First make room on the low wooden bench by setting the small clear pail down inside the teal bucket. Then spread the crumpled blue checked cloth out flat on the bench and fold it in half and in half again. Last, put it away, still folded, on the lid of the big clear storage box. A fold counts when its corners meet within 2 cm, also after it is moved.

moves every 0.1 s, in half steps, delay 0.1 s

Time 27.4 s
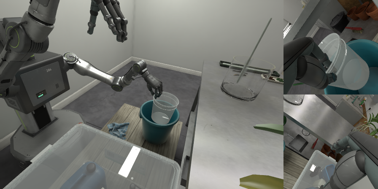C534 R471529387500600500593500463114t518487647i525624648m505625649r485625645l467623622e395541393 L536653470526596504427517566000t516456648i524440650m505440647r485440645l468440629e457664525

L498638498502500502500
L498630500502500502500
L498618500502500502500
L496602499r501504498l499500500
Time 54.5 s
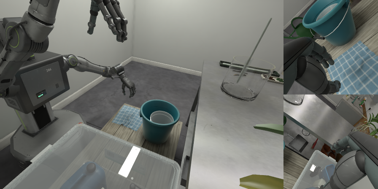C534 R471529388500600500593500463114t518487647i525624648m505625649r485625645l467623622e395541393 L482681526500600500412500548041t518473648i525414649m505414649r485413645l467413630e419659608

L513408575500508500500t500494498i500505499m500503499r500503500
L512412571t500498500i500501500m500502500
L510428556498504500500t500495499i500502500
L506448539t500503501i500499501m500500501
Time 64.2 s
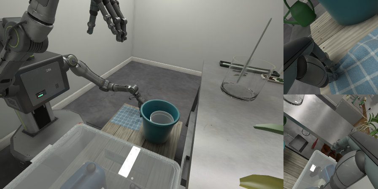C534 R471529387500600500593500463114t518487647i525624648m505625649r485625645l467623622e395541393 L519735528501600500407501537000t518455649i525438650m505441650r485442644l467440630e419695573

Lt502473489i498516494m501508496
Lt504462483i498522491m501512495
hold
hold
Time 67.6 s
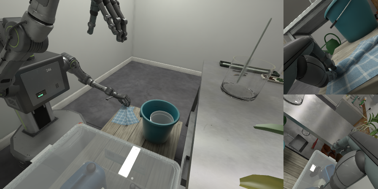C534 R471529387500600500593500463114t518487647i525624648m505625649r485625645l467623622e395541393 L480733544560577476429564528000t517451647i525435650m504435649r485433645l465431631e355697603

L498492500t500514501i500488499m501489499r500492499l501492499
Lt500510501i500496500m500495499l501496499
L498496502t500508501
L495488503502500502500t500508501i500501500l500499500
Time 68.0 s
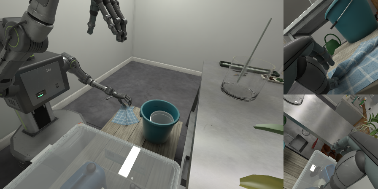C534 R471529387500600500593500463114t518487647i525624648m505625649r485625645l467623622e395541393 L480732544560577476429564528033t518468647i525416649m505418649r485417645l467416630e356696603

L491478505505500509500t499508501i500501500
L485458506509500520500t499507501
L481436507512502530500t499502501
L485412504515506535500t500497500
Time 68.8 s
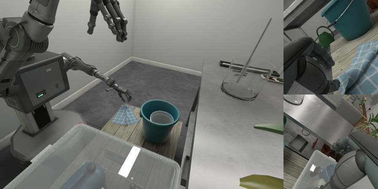C534 R471529387500600500593500463114t518487647i525624648m505625649r485625645l467623622e395541393 L478713545537591484417541538037t518472648i525417649m504417649r485417645l467414630e376666624

L530368488517522525500
L532364489516522527500
L534362489516522527500
L534360489516520527500
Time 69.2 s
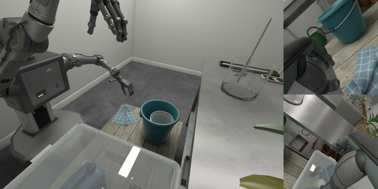C534 R471529387500600500593500463114t518487647i525624648m505625649r485625645l467623622e395541393 L482695544524596488418527550036t518471648i525417649m504417649r485417645l467414630e391644628

L530366486514520526500
L528374488513520524500
L522390487511518522500
L518410490510514518500
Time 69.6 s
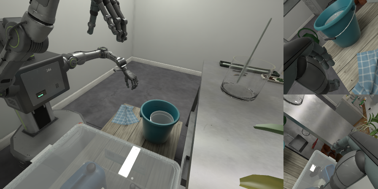C534 R471529387500600500593500463114t518487647i525624648m505625649r485625645l467623622e395541393 L487672543507600496422508562036t518471648i525417649m504417649r485417645l467414630e408625624

L509438491506510511500
hold
L500484498
hold
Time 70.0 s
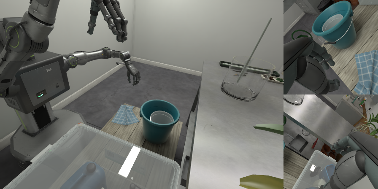C534 R471529387500600500593500463114t518487647i525624648m505625649r485625645l467623622e395541393 L489662542501600500425501566036t518471648i525417649m504417649r485417645l467414630e414626621

L498496500500500500500
hold
L499502496500498500500
L502518486500490500500
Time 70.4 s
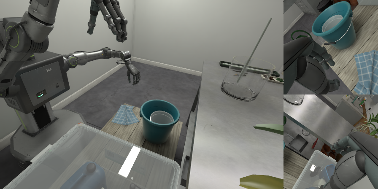C534 R471529387500600500593500463114t518487647i525624648m505625649r485625645l467623622e395541393 L489662542500600500425500566036t518471648i525417649m504417649r485417645l467414630e414626621

L506538471500478500500
L511560455500466500500
L514574444500458500500
L515580440500454500500
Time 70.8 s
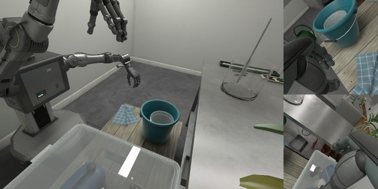C534 R471529387500600500593500463114t518487647i525624648m505625649r485625645l467623622e395541393 L491671536500600500416500554036t518471648i525417649m504417649r485417645l467414630e419644614

L515582438500454500500
L513582437502454498500
L513582437502454498500
L514584435502454498500
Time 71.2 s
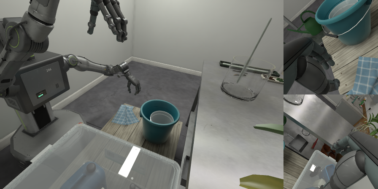C534 R471529387500600500593500463114t518487647i525624648m505625649r485625645l467623622e395541393 L493684526500600500405500530036t518471648i525417649m504417649r485417645l467414630e424672595

L516586436502452500500
L516588434502452500500
L516590434502450500500
L514592431502450500500
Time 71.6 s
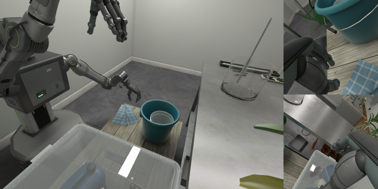C534 R471529387500600500593500463114t518487647i525624648m505625649r485625645l467623622e395541393 L497699515500600499400500503036t518471648i525417649m504417649r485417645l467414630e423694568

L514592431502450500500
L514594431502450498500
L516594434502450498500
L515596438502452498500
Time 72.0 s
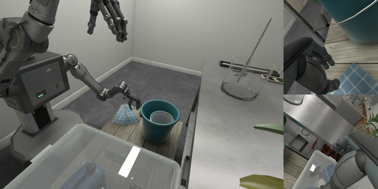C534 R471529387500600500593500463114t518487647i525624648m505625649r485625645l467623622e395541393 L499712506500600499402499478036t518471648i525417649m504417649r485417645l467414630e419705547

L512598445502458498500
L508596459502470498500
L506590475502482498500
L502572488
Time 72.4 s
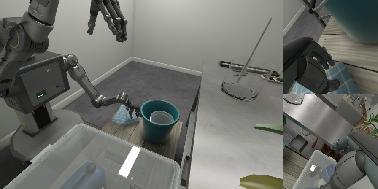C534 R471529387500600500593500463114t518487647i525624648m505625649r485625645l467623622e395541393 L501728497500600499410499457036t518471648i525417649m504417649r485417645l467414630e412711527

L501550496
L498528500
hold
hold
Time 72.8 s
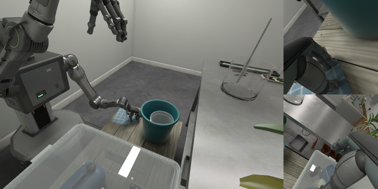C534 R471529387500600500593500463114t518487647i525624648m505625649r485625645l467623622e395541393 L501735496500600500411500455036t517471648i525418649m504417649r485417645l467414630e408713524

hold
L496508499t501498500i500501500m500501500r500502500l500502500
L494508499t501495500i500504500m500504500r500505500l500505500
L490508497l500505500
L488508496t501495500i500504500m500504500r500505500l500505500
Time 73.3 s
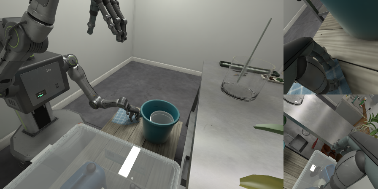C534 R471529387500600500593500463114t518487647i525624648m505625649r485625645l467623622e395541393 L501735496500600500411500455031t517469648i525420649m504420649r485421645l467419630e407713524

L488508496t501495500i500504500m500504500r500505500l500505500
L490508497t501496500i500504500m500504500r500505500l500505500
L490508499t501496500i500504500m500504500r500505500l500505500
L488508498t501496500i500505500m500504500r500505500l500505500
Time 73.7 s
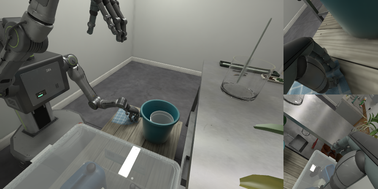C534 R471529387500600500593500463114t518487647i525624648m505625649r485625645l467623622e395541393 L500735495501600500411501455022t517464648i525424649m504425649r485426645l467424630e406714523

L488508496t501496500m500504500r500505500l500505500
L488508496t501496500i500505500m500505500r500505500l500505500
L488508496t500497500i500505500m500505500r500505500l500505500
L488508496t501497500i500505500m500505500r500505500l500505500
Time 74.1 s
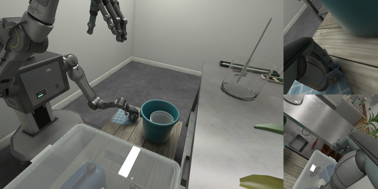C534 R471529387500600500593500463114t518487647i525624648m505625649r485625645l467623622e395541393 L498735495501600500411501455011t517459648i525429649m504430649r485432645l467431630e405714522

Lt500497500i500505500m500505500r500505500l500505500
Lt500497500i500505500m500505500r500505500l500505500
Lt500497500i500505500m500505500r500505500l500506500
Lt500497500i500505500m500505500r500506500l500505500
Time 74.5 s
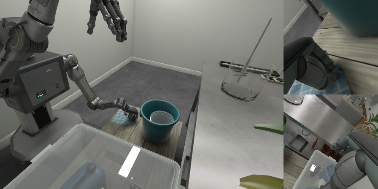C534 R471529387500600500593500463114t518487647i525624648m505625649r485625645l467623622e395541393 L498735494501600500411501455003t517456648i525434649m504435649r485438645l467436630e404715522

Lt500496500i500505500m500505500
Lt500496500i500503500m500505500
Lt500495500i500500499m500504500
Lt501498499i500503499m500501499
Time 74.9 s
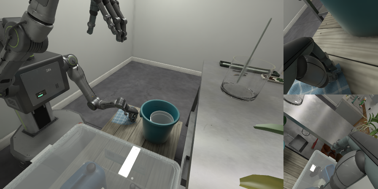C534 R471529387500600500593500463114t518487647i525624648m505625649r485625645l467623622e395541393 L498735494501600500411501455000t517454648i525437650m504440649r485443645l467440630e404715522

Lt502484495i499511497m501504498
Lt504472488i499518494m501508496
Lt505464483i498522491m501510495
L496508501
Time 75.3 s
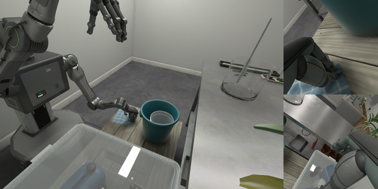C534 R471529387500600500593500463114t518487647i525624648m505625649r485625645l467623622e395541393 L498735494501600500411501455000t518454648i526438650m505442649r485443645l467440630e404715522

hold
hold
L492486501500504502500
L486462500500510502500
L480438501502518498500
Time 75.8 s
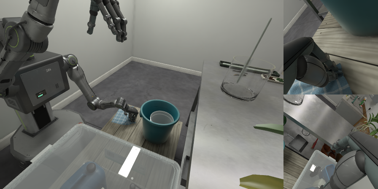C534 R471529387500600500593500463114t518487647i525624648m505625649r485625645l467623622e395541393 L497735495501600500410501456000t519453648i528438650m504443649r485443645l467440630e404715522

L476424500503526492500
L469426502504534484500
L467434503505540481500
L463444503506542477500
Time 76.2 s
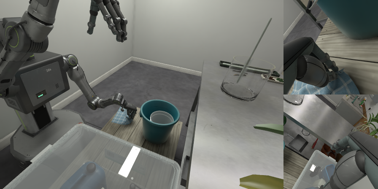C534 R471529387500600500593500463114t518487647i525624648m505625649r485625645l467623622e394541394 L494725495504600501406504467000t519453648i528438650m504443649r485443645l467440630e403715524

L461454502506542473500t503464483i495522490m502509495
L460466500502540470500
L458476500501540468500
L450488499499538467500
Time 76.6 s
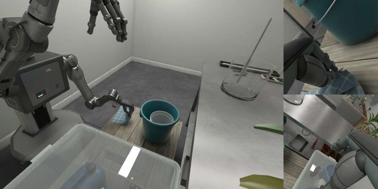C534 R471529387500600500593500463114t518487647i525624648m505625649r485625645l467623622e394541393 L489717495519598502402519491000t518452648i525437650m506442649r485443645l467440630e394719529

L439496499499538467500
L424504497497534465500m499510495
L414512495495530465500
L412528495493522467500
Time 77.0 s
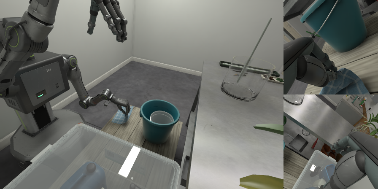C534 R471529387500600500593500463114t518487647i525624648m505625649r485625645l467623622e394541393 L481715495536593496408537511000t519452648i525437650m506442649r485443645l467440630e376723535

L416546492493514469500
L429564489493508469500
L439574487492504471500
L455570487494500475500
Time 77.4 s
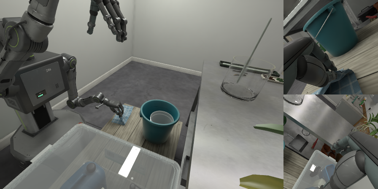C534 R471529387500600500593500463114t518487647i525624648m505625649r485625645l467623622e394541393 L468721493552585488418553519000t518452648i524437650m504442649r485443645l467440630e346724533

L469558489495500481500
L485538494496500487500
hold
hold
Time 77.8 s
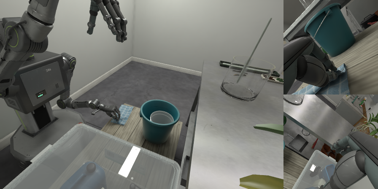C534 R471529387500600500593500463114t518487647i525624648m505625649r485625645l467623622e394541394 L463731491562577486425564517000t518452648i524437650m504442649r485443645l467440630e330721527

hold
L498498500
hold
Lt503471487i499517493m501504497r500495501l499496501
L500496500t500502499i501490501m500480503r499477504l495479504
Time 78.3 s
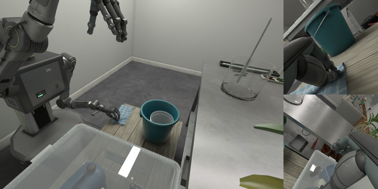C534 R471529387500600500593500463114t518487647i525624648m505625649r485625645l467623622e395541393 L462732491563576485425564517000t518452648i524437650m504442649r485443645l467440630e329721528

Lt500538502i501463502m499453503r498455503l497455500
L500494500t500549501i501452499m501451501r500450499l500458498
L500494500t500548500r502466496l504467493
L498500500t500537497i500480496m501484497
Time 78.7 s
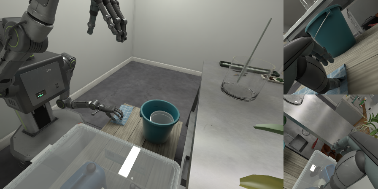C534 R471529387500600500593500463114t518487647i525624648m505625649r485625645l467623622e395541393 L463730491563576485426565517067t518478650i525392651m504393650r484391646l465393630e330721527

L496506499t500537495m500492498r501494498l502491496
Lt500538494m500495499
L496508501501500504500t500539493i500499500r500498500
L493504503503500507500t501539492
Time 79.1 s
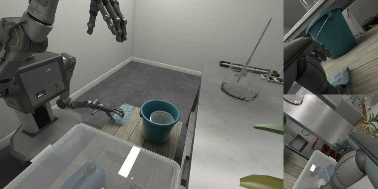C534 R471529387500600500593500463114t518487647i525624648m505625649r485625645l467623622e395541393 L463728491563576485426565517087t518490649i525386649m505385649r485385645l468387627e330721527

L487492504504500515500t501539491
L479476507506500525500t501537490
L479458517509504532500
L489444533511508532500t500519493
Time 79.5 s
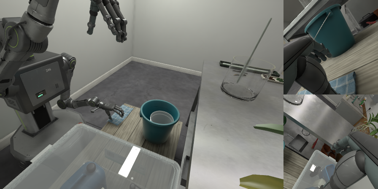C534 R471529387500600500593500463114t518487647i525624648m505625649r485625645l467623622e395541393 L461726491556582486420557518114t519519644i525385649m505385649r485385645l468387627e332722526

L501432545512514528500t499494502
L510438552511516524500t499481507
L518446553511518518500t499479507
L524452554510518516500t500483505
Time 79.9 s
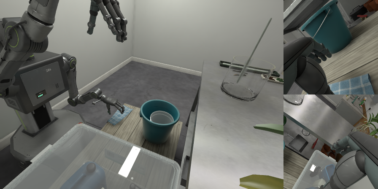C534 R471529387500600500593500463114t518487647i525624648m505625649r485625645l467623622e394541394 L460717498541590488414543527113t518516645i525385649m505385649r485385645l468387627e349724542

L526456554508520513500
L526456554508520513500
L526458554508520511500
L526456554508518511500
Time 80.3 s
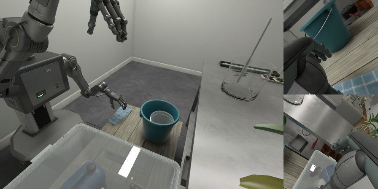C534 R471529387500600500593500463114t518487647i525624648m505625649r485625645l467623622e395541393 L464710507533594488415535539101t518504648i525385649m505385649r485385645l468386627e370716570

L526458554508518511500
L526456554508520513500
L528454557508520513500
L528454559508520513500
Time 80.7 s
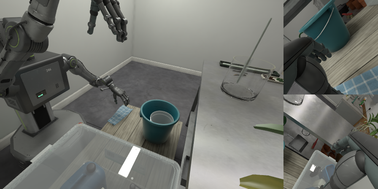C534 R471529387500600500593500463114t518487647i525624648m505625649r485625645l467623622e395541393 L469703517524597490418526551101t518504648i525385649m505385649r485385645l468386627e390692600

L529452561508520513500
L531448563508522513500
L532444568510524516500
L536442572510526518500
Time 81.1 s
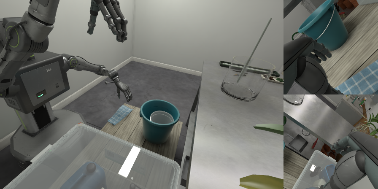C534 R471529387500600500593500463114t518487647i525624648m505625649r485625645l467623622e395541393 L473696526516598492423518561101t518504648i525385649m505385649r485385645l468386627e397672614

L541436581511528518500
L542432585511530520500
L537438574510526518500
L530450557508520513500
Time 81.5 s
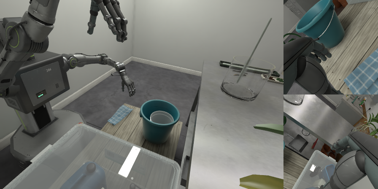C534 R471529387500600500593500463114t518487647i525624648m505625649r485625645l467623622e395541393 L480686541504600498434504575101t518504648i525385649m505385649r485385645l468386627e404638624

L517468535505512509500
hold
hold
hold
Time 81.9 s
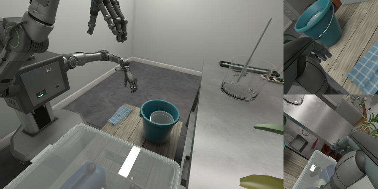C534 R471529387500600500593500463114t518487647i525624648m505625649r485625645l467623622e395541393 L483682546500600500438500578101t518504648i525385649m505385649r485385645l468386627e406633624

hold
L494508489500510498500
L491522478500522498500
L489536468500534500500
L488546460500542500500
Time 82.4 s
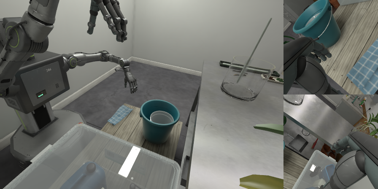C534 R471529387500600500593500463114t518487647i525624648m505625649r485625645l467623622e395541393 L482683544500600500441500581101t518504648i525385649m505385649r485385645l468386627e407636623

L486550456500546500500
L487552454500548500500
L487554452500550500500
L487554452500550500500
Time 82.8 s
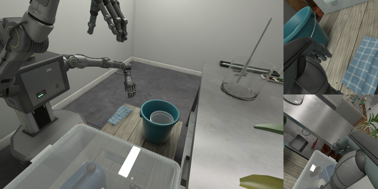C534 R471529387500600500593500463114t518487647i525624648m505625649r485625645l467623622e395541393 L480693537500600500466500594101t518504648i525385649m505385649r485385645l468386627e412658613

L485554451500550500500
L485554451500550500500
L485552451500550500500
L487552452500550500500
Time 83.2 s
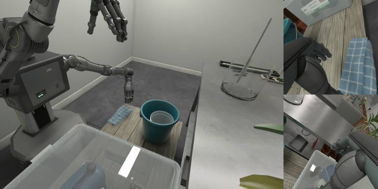C534 R471529387500600500593500463114t518487647i525624648m505625649r485625645l467623622e395541393 L478702529500600500494500600101t518504648i525385649m505385649r485385645l468386627e416673601

L487554452500550500500
L487554452500550500500
L485554451500548500500
L487552452500548500500
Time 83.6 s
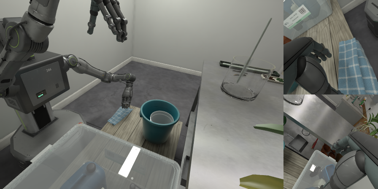C534 R471529387500600500593500463114t518487647i525624648m505625649r485625645l467623622e395541393 L476711521500600500523500597101t518504648i525385649m505385649r485385645l468386627e420685586

L487554454500548500500
L487556454500548500500
L488564462500540500500
L491570468500532500500
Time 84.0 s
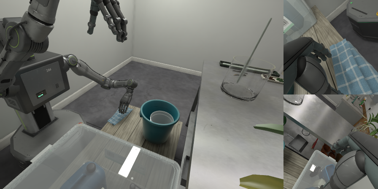C534 R471529387500600500593500463114t518487647i525624648m505625649r485625645l467623622e395541393 L474721514500600499548501588101t518504648i525385649m505385649r485385645l468386627e422693571

L493574481502520500500
L496572489
L497554495
L498536498
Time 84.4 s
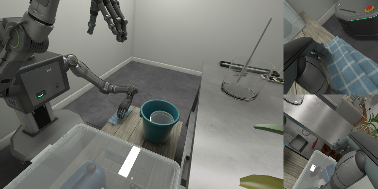C534 R471529387500600500593500463114t518487647i525624648m505625649r485625645l467623622e395541393 L473732511499600500558500582101t518504648i525385649m505385649r485385645l468386627e421698565

hold
hold
hold
Lm500500501
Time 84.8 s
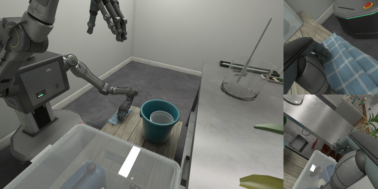C534 R471529387500600500593500463114t518487647i525624648m505625649r485625645l467623622e395541393 L473736510500600499558501581101t518504648i525385649m505386648r485385645l468386627e420699563

L498506502t499499500
Lm499499502
L491506505502496500500t499498500
L476506509502492500500
L459506516502486498500
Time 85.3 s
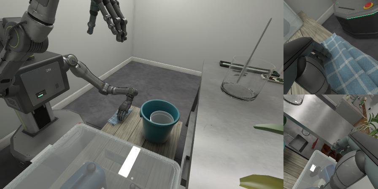C534 R471529387500600500593500463114t518487647i525624648m505625649r485625645l467623622e395541393 L472735511499600499558501582100t517504648i525385649m504386649r485385645l468386627e419699565

L444508522502482498500
L433506528502478498500
L431506530504478501500m502499501
L435506527504480501500
